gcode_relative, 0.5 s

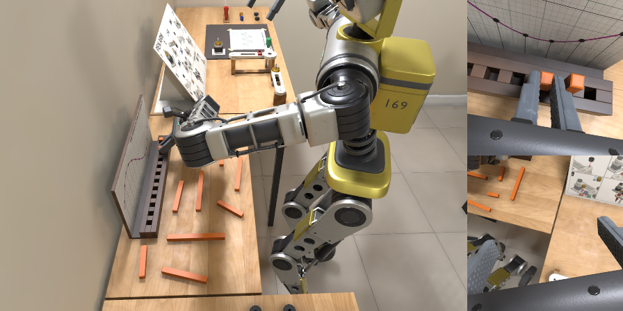R 335 -279 377, 41 41 -82, 71 -70 1, 110. L 543 92 55, 66 24 -71, 33 -95 -1, 13. Base. Camera 101 781 769, 21 -69 -69, -96 -29 0

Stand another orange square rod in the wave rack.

T2 G91 G1 X0.2 Y0.0 Z-2.2 A0.0 B0.0 C0.0 S0.0
